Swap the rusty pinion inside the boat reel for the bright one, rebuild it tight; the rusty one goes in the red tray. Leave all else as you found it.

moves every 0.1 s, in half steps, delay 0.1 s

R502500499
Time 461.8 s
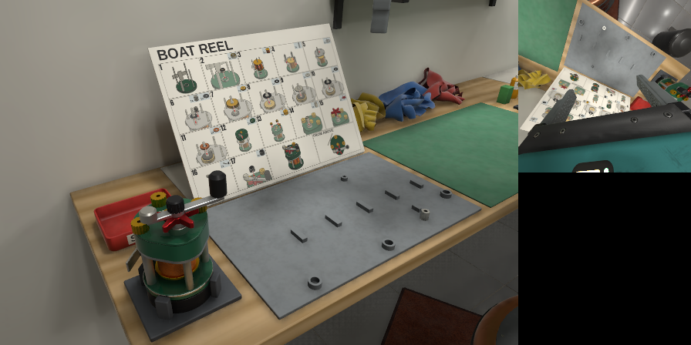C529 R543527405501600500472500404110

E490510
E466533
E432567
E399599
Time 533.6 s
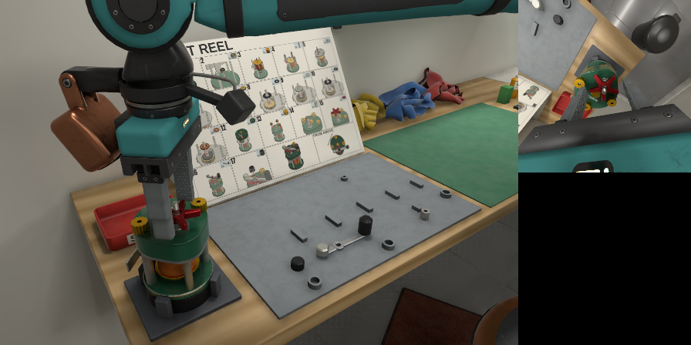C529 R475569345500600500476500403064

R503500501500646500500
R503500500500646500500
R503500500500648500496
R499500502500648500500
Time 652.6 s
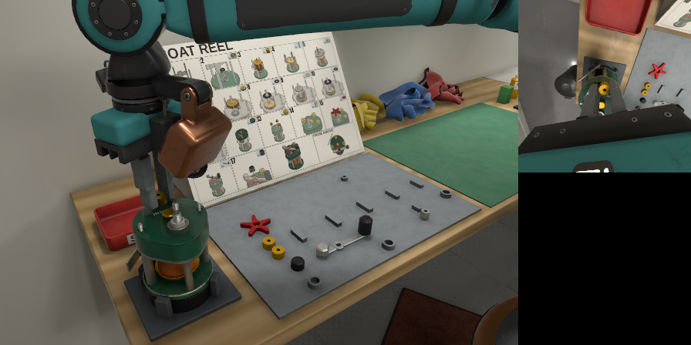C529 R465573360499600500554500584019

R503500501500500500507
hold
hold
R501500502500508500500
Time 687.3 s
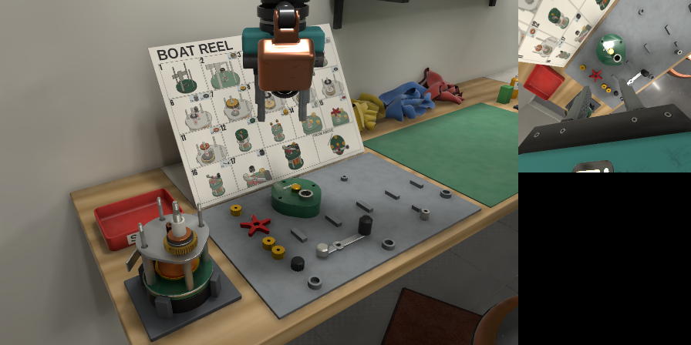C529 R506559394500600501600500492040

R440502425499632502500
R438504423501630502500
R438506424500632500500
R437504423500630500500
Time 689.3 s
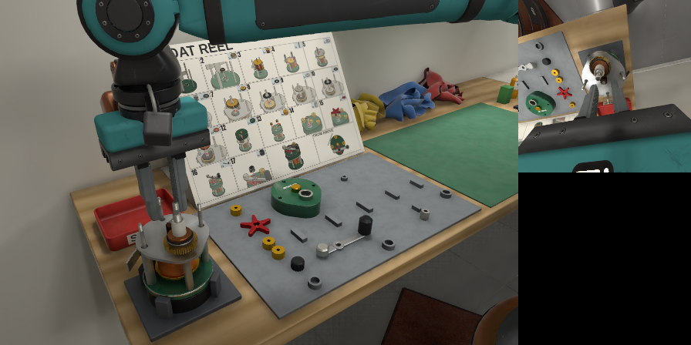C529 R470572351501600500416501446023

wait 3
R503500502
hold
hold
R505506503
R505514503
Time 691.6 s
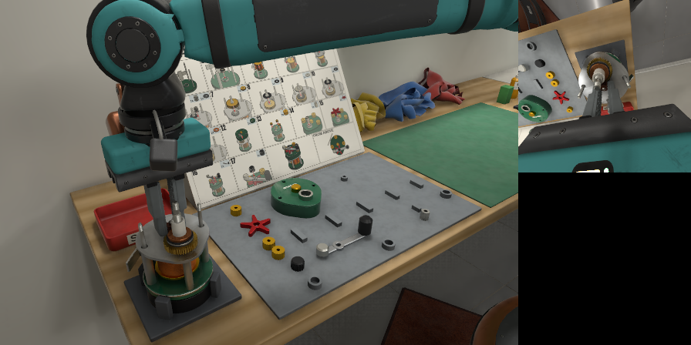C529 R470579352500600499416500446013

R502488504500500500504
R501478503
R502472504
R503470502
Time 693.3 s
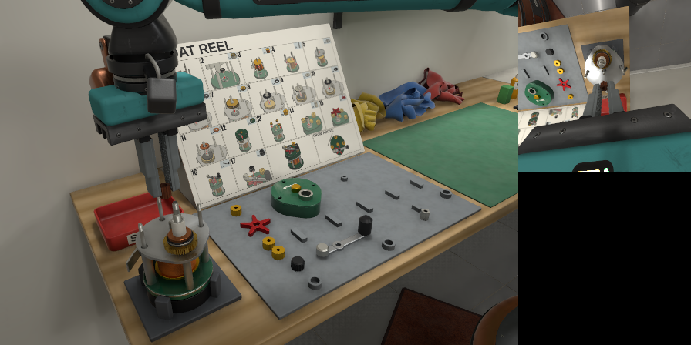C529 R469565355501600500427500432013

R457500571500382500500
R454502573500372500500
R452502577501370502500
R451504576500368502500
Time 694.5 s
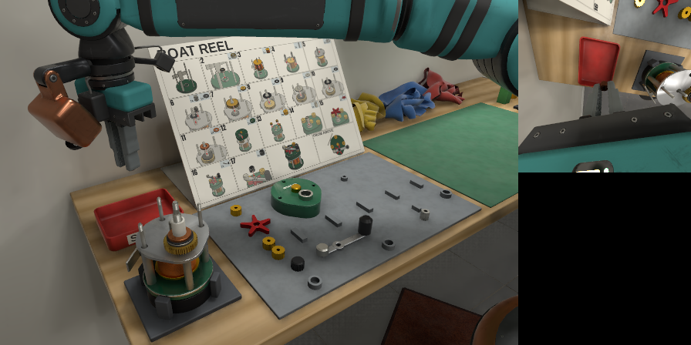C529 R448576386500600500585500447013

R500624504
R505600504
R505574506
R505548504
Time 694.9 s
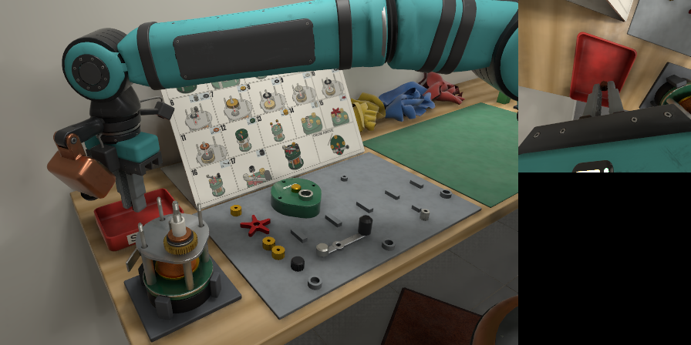C529 R447596387500600501589500454013

R504532503
R503518501
R503510501
hold
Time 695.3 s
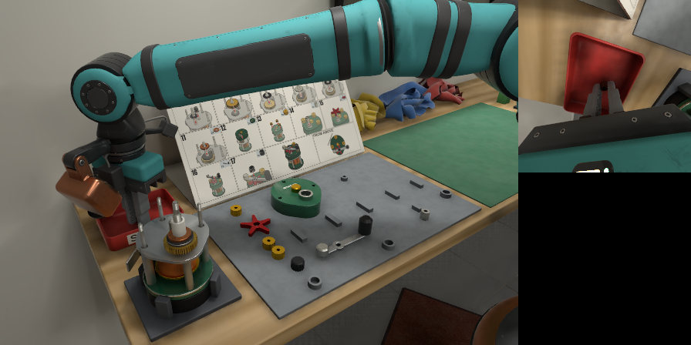C529 R447603388500600501589500454013

hold
hold
R503500501500500500514
R503500501500500500509
hold
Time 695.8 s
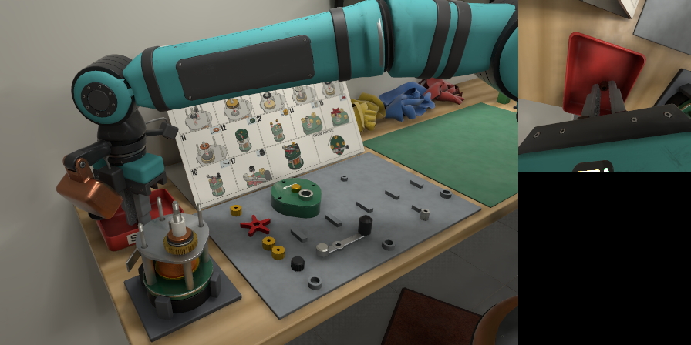C529 R447603388500600501589500454025

hold
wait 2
R503484501
R505462502
R503428501
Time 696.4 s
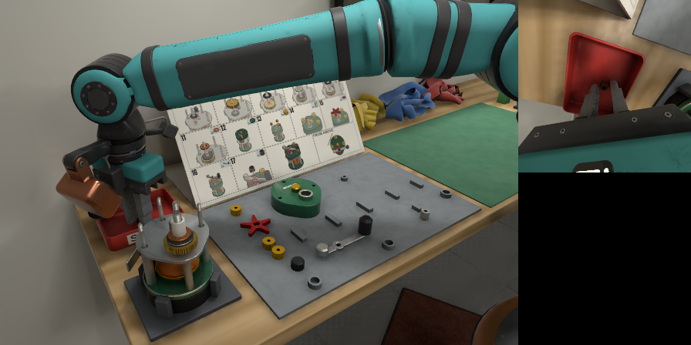C529 R447602388500600501589500454022

R501400502
R498378501
R502366499
R505370497500498500500
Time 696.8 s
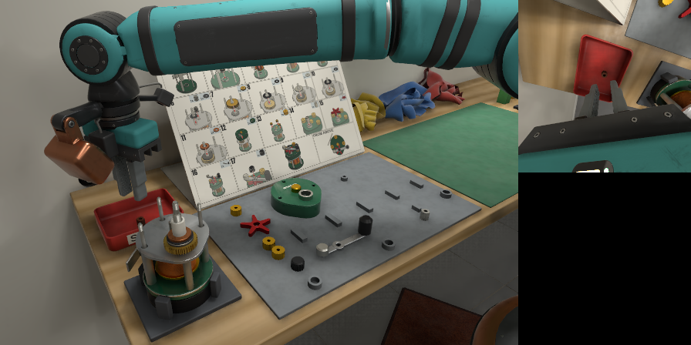C529 R447583388500600501589500454022

R512382498500496500503
R529408499500494500500
R551436499500488500504
R583464501500482500500
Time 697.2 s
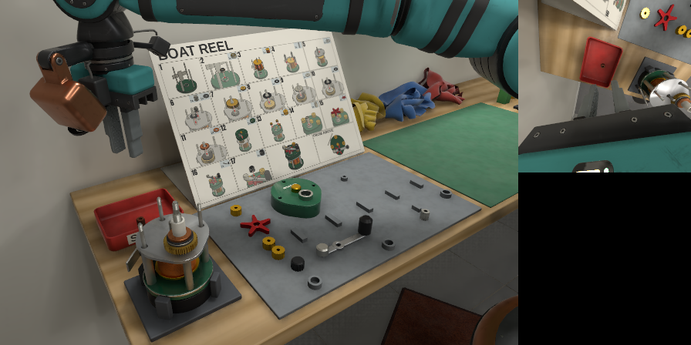C529 R449568387500600501590500456029

R611484500500474500500
R630496501500470500500
R637500503500466500500
R642504505500466500500
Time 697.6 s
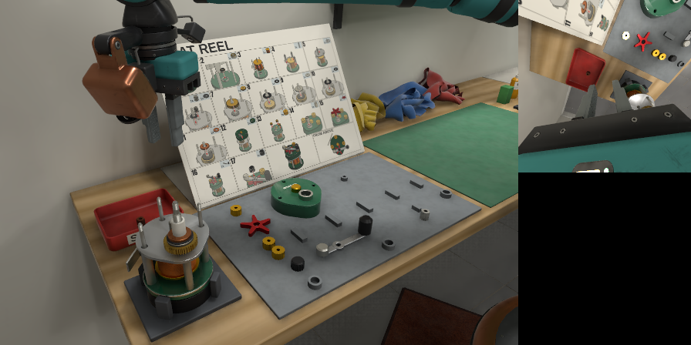C529 R467565387500600501595500469029

R646506506500464500504
R647504505500464500500
R649498504500464500497
R652496503500466498500
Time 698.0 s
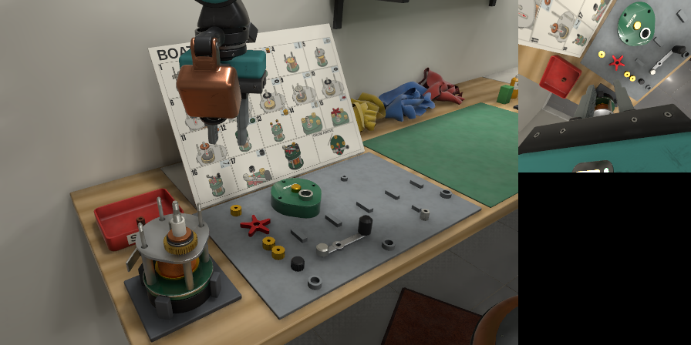C529 R493565388499600501600501492030

R653494505500466498500
R650496507500466498500
R646498510500464500500
R644500511500464500500
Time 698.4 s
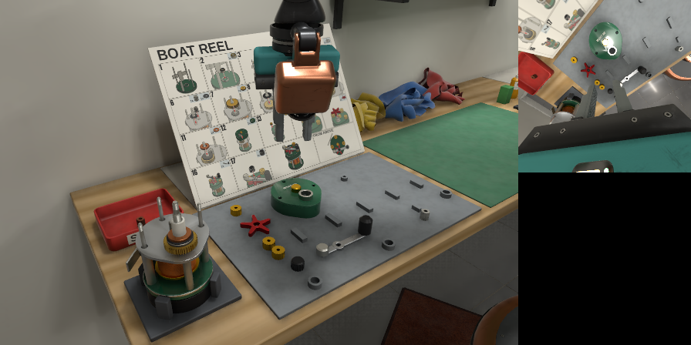C529 R514564389499600501600501509030

R646502513500464500500
R648502511500466498500
R648502506500466498500
R646506505501466498500
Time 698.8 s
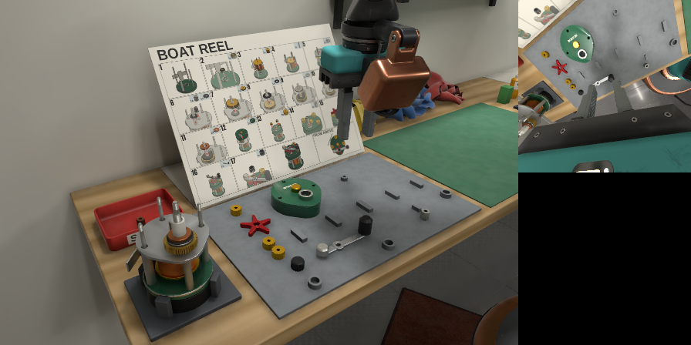C529 R538565391499600501596501529030

R642514502501466498500
R629534504498468499500
R610554503498472499500
R585584504500480500500
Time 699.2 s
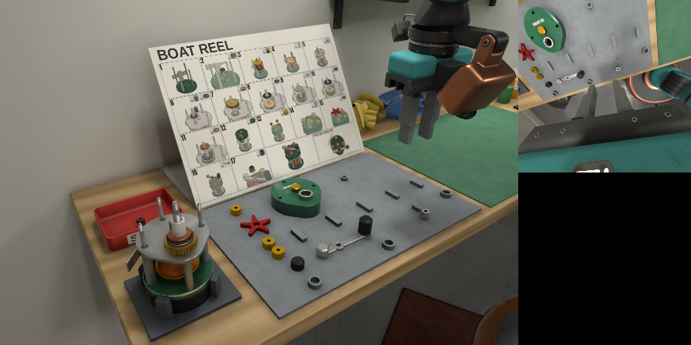C529 R560568391499600500588501547030

R561606506501486498500
R536616505501492498500
R517612503
R507594500
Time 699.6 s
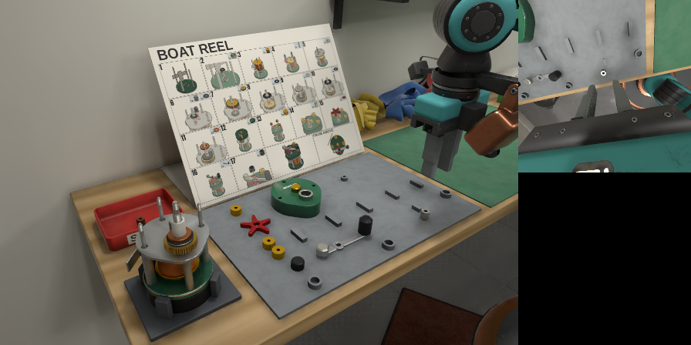C529 R569584392499600500584500554030

R506570499
R504540498
R503518499
hold
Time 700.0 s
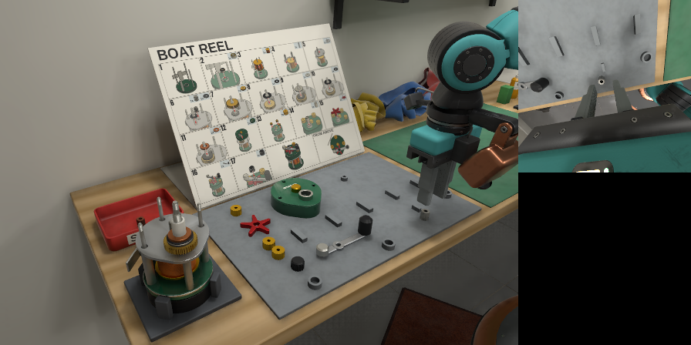C529 R570595392500600500584500554030

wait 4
R501502498
hold
hold
R499514494
R495526492500500500503
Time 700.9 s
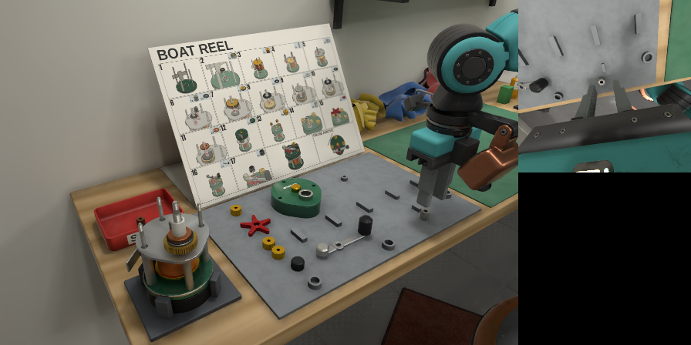C529 R569595392500600500584500554030

R495534492
R497534493500500500495
R500530496
R501528498
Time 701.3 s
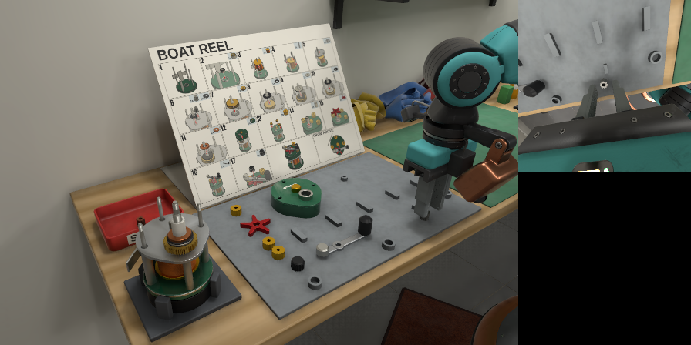C529 R569600391500600500584500554028

R501520498
hold
hold
hold
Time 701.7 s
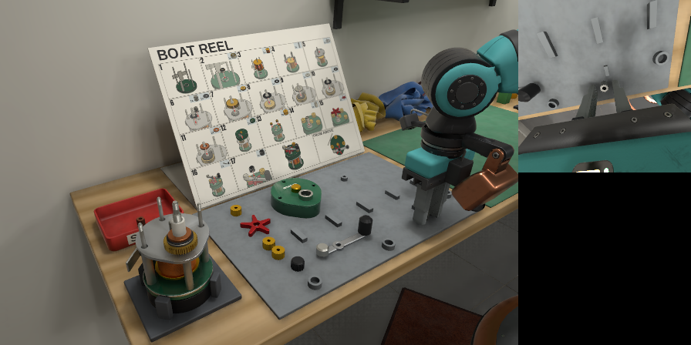C529 R569603390500600500584500554028

R500500500500500500481
hold
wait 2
R503500499
R503490499499500502496
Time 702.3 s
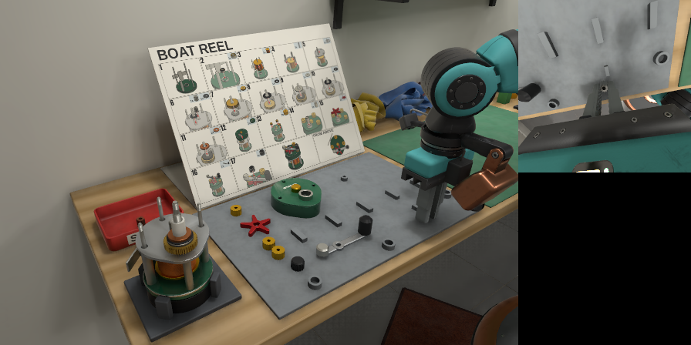C529 R568603390500600500584500554013

R502478501
R500468500
R500466500
R500476500
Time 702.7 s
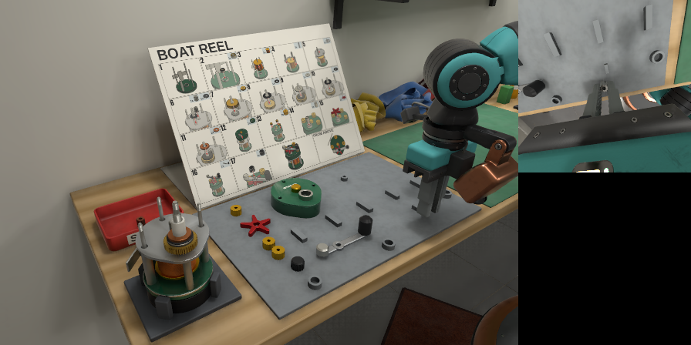C529 R568599390499600500584501554013

R502486501
hold
hold
hold
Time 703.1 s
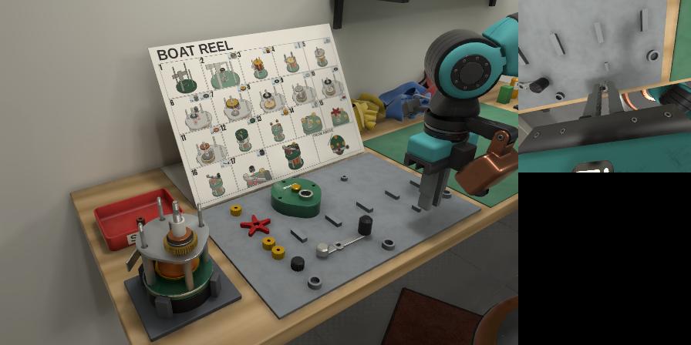C529 R568597391499600500584501554013

R502484501
R502464501
R502432501
R502406501
R494380501500504500500
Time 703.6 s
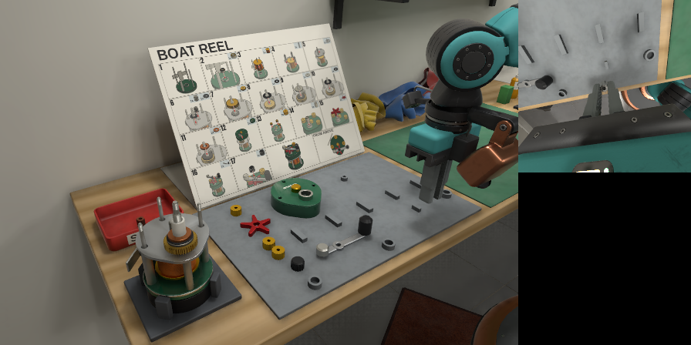C529 R568592391499600500584501554013

R486368500500512500500
R471374494501526498500
R454390486501542498500
R432416474501564498500
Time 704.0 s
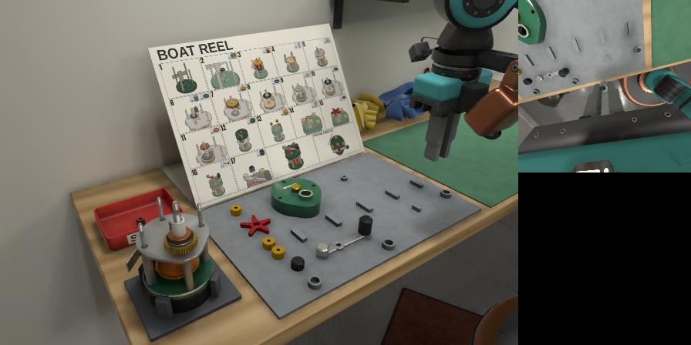C529 R565569391499600500589500546013

R409440463500584500500
R388466452500602500500
R373482447500614502500
R368496445500622502500
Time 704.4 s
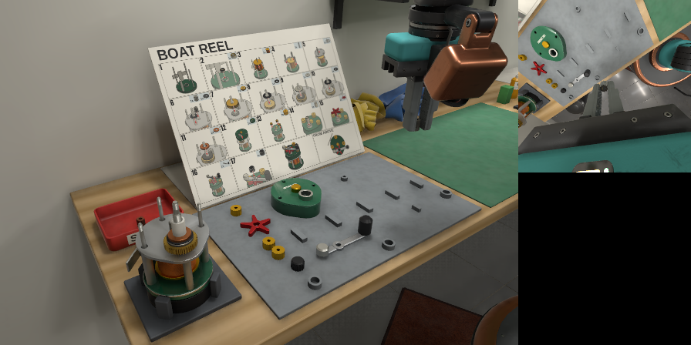C529 R553560386500600501600500509013

R365502444500624502500
R366506444499626502500
R365506445499626503500
R366506444499626503500
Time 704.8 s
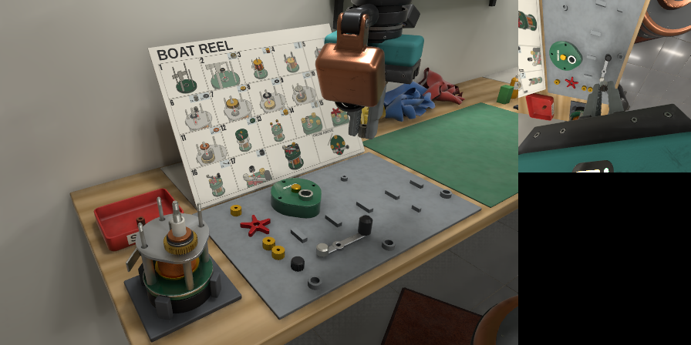C529 R529559376501600501577500436013

R367504444500626500500
R371504445500626500500
R370504448499624502500
R370504451500624502500
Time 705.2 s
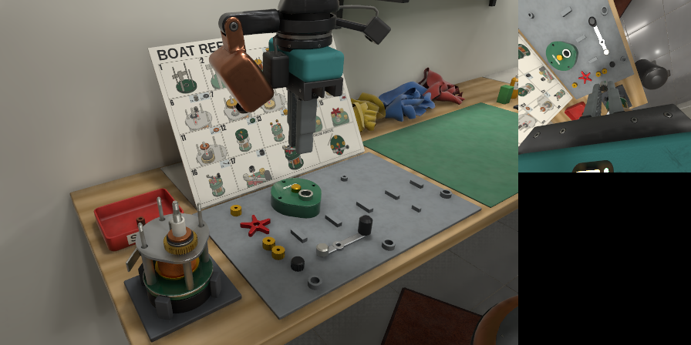C529 R510559367501600501525500403013

R369502451500624502500
R372504451500622502500
R379504450500614500500
R398506456500596500500
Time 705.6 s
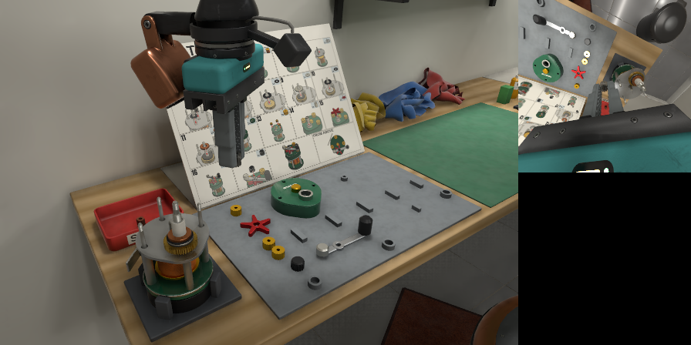C529 R488559359501600500456500410013

R420508466500576500500
R445524480499552501500
R466542487499532502500
R485554494
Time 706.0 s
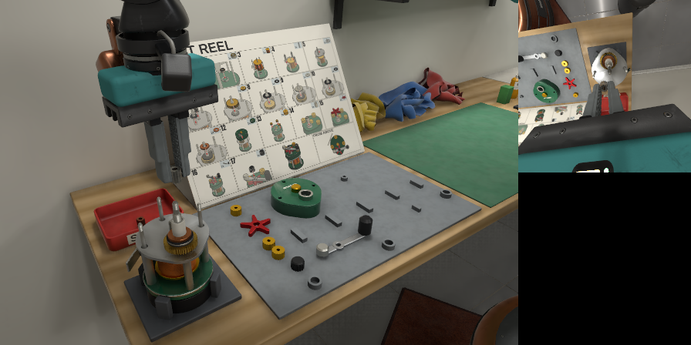C529 R473561353501600500420501440013

R497556498
R503548499
R504538500
R504526500
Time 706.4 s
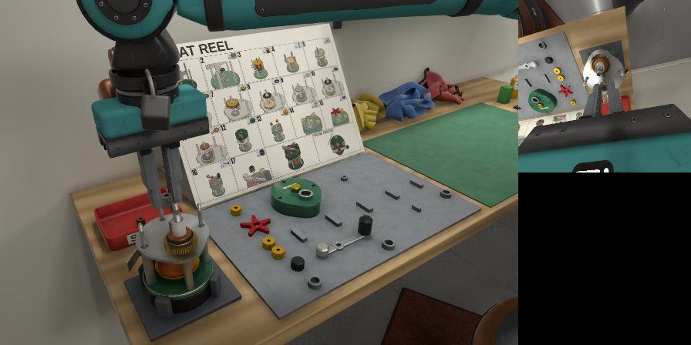C529 R471569352501600499416500446013

hold
hold
hold
R503500502
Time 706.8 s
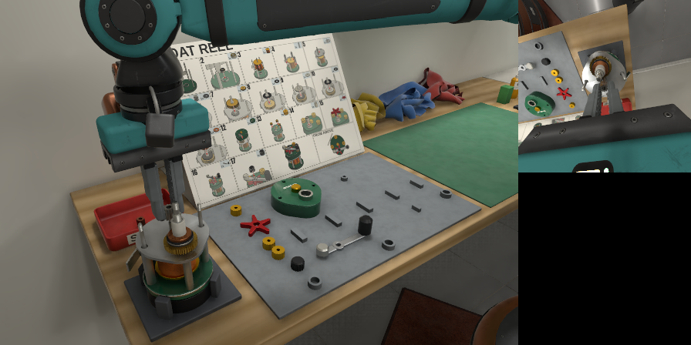C529 R471573351501600499416500446013

hold
hold
hold
R502498504
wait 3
R502504501
R502508501
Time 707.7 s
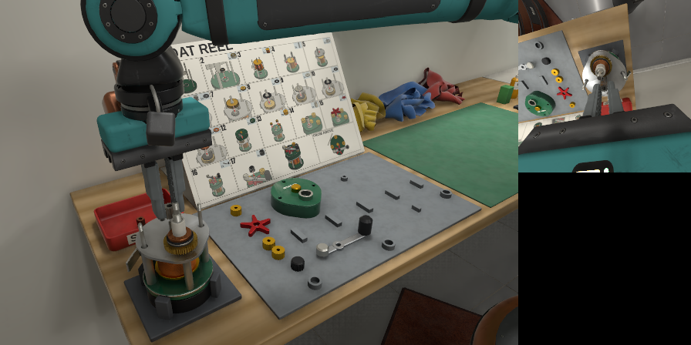C529 R471573352501600499416500446013

R501512503
R502514504
R502516504
R503514502
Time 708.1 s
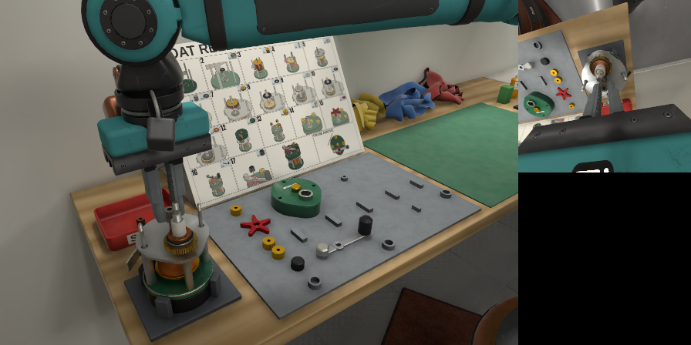C529 R471575352501600499416500446013

R502510501
hold
hold
hold
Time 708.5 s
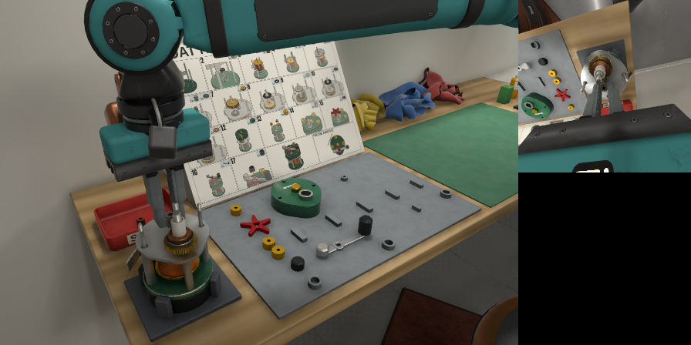C529 R471576352501600499416500446013

hold
R503506502
R503512502
R502516501
R502516501
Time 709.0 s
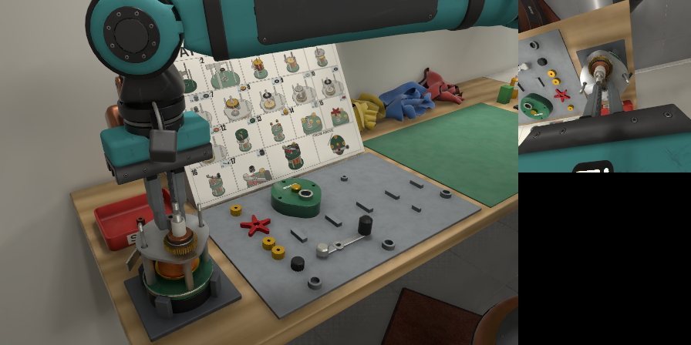C529 R471577352501600499416500446013

R500514500
R502512501
R502508501
hold
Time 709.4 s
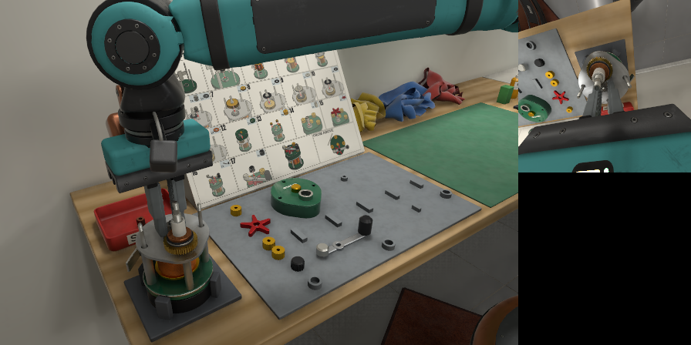C529 R470580352501600499416500446013

R502504501
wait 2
R503504499500500500514
R503504499500500500509
hold
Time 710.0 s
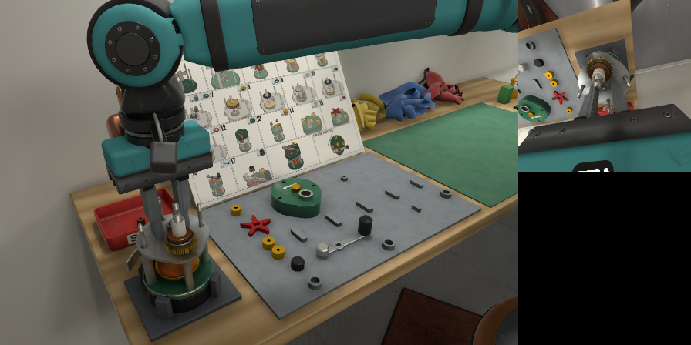C529 R470580352501600499416500446025

hold
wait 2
R502480504
R502458504
R505424503
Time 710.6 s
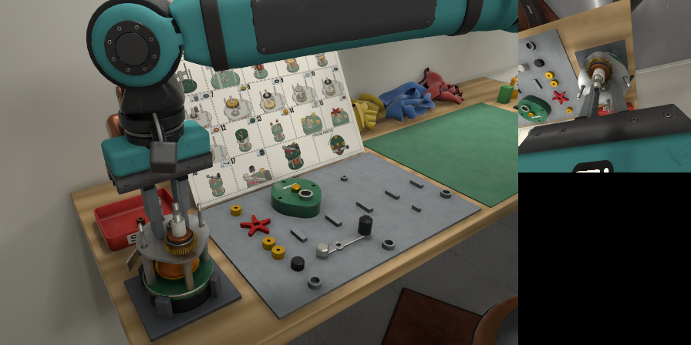C529 R470579352501600499416500446022

R509404501500500500504
R509404504500494500500
R513420509500484500514
R522448524500460500500
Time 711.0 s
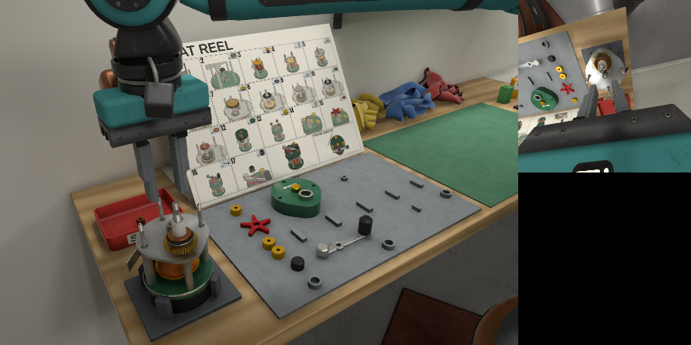C529 R471564352500600500417500445036

R533470540500434500523
R549488558500406500500
R561496569500384500524
R569500573500372500500
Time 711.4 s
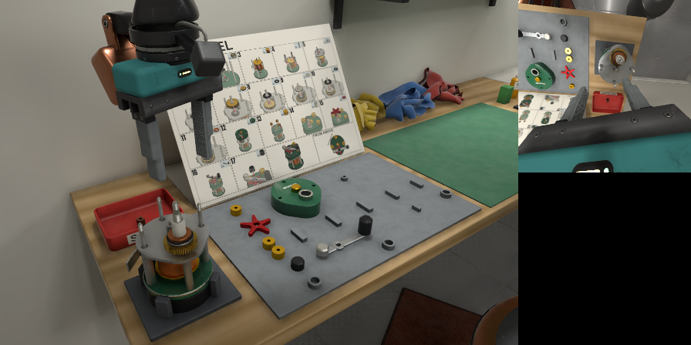C529 R477559359501600500444500417073

R571504573500368500523
R567504575500366500500
R565502576500366500503
R564500580500368500500
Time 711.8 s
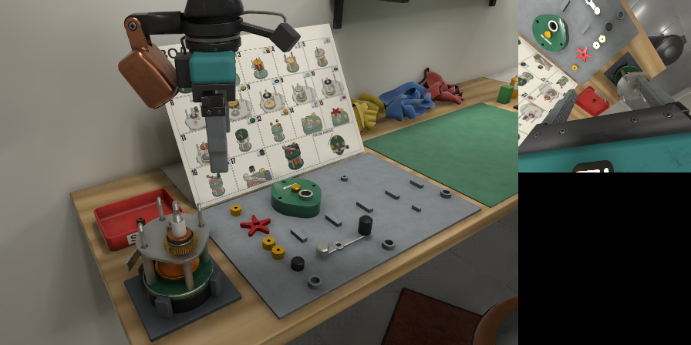C529 R488560371501600500515500401110

R563500578500370500500
R563500578500372500500
R562500578500372500500
R564500577500372500500
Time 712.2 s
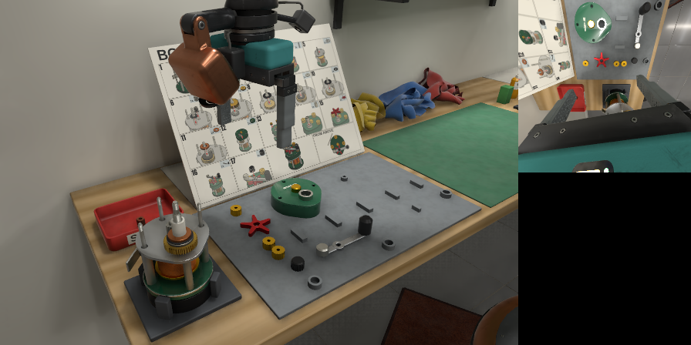C529 R498560384500600500578500437110

R564504578500370500500
R563512575500370500500
R557532571500378500500
R550558564502394500500
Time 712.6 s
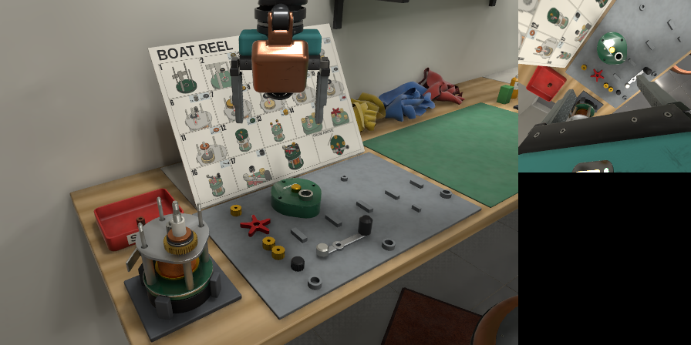C529 R508561398499600500599501514110

R539592552502416500500
R528616540502440501500
R517624525501464498500
R509616512
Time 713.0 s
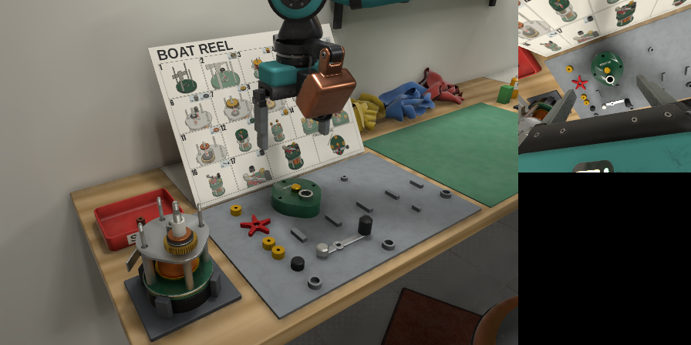C529 R513575405499600500587501550110

R507592504
R506564499
hold
R504514498
